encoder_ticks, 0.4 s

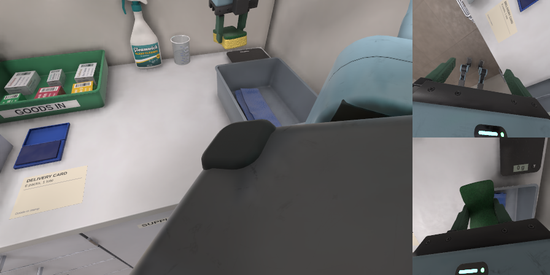R joints 32 131 -19 95 123 -64 33, 423 -608 210, 10 -15 -98, -62 -78 5, 50. L joints 149 10 -91 80 115 -97 72, 499 -3 272, 0 0 -100, 0 -100 0, 110. Torso joints 311. Camera 183 -68 449, 33 -57 -75, -86 -50 0
2417,3536,1832,3132,3447,1315,2424,50,3747,2157,1007,2962,3357,944,2868,110,311

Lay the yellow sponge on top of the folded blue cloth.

2559,3562,1685,3253,3427,1325,2472,49,3748,2157,1008,2962,3357,944,2868,110,311
